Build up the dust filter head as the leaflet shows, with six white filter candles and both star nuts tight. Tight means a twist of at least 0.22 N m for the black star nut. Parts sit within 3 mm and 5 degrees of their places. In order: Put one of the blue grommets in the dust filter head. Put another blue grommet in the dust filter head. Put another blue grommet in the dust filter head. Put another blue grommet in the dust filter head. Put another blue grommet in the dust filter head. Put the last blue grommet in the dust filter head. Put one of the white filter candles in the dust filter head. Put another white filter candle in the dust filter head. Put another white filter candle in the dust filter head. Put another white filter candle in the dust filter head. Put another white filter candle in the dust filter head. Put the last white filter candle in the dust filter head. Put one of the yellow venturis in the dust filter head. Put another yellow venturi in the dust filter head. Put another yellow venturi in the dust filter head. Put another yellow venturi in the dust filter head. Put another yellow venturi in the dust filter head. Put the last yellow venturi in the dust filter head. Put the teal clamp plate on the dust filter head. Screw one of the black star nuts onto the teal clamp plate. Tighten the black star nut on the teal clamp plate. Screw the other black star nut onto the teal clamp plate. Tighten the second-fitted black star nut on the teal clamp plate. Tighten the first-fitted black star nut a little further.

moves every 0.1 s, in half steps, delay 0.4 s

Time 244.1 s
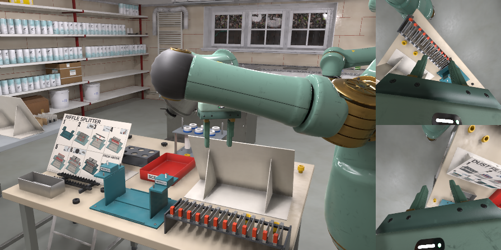C516 R626579533500600500401500485054e697517527 L522579462500600500401500486053e494521396

L552524566503510500500
L550524565503510500500
L550524565501510498500
L547532562501510498500
L544544560503510500500
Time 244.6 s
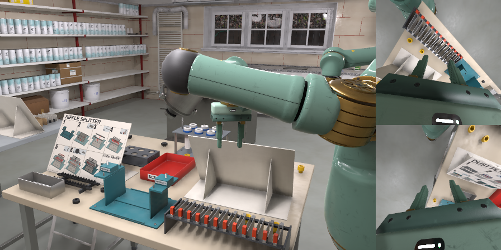C516 R626579533500600500401500485054e697517527 L532585477500600499400500493050e498522415

L538556552502508501500
L530564545502510501500
L525572536503510500500
L521580525503508500500
L514584514
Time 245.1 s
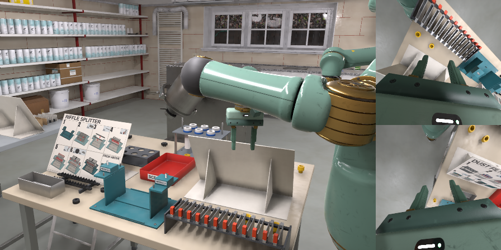C516 R626579533500600500401500485054e697517527 L546594495500600499400500503050e508527435

L508586509
L506588505
L504590501
L500588500
L498586499
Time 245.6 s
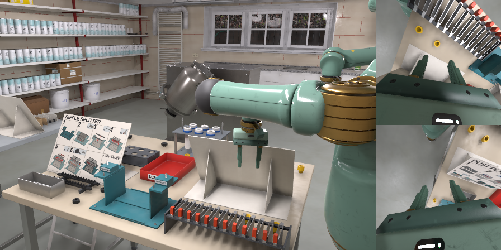C516 R626579533500600500401500485054e697517527 L552615504500600499401500510050e516542444

L498576499
L497566497
L498554496
L500544497
L500530497
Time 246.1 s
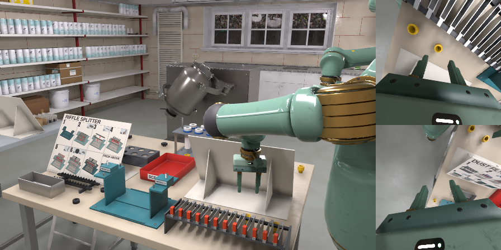C516 R626579533500600500401500485054e697517527 L553639505500600499401500510050e522558446

L500518497
L500508500
hold
hold
hold
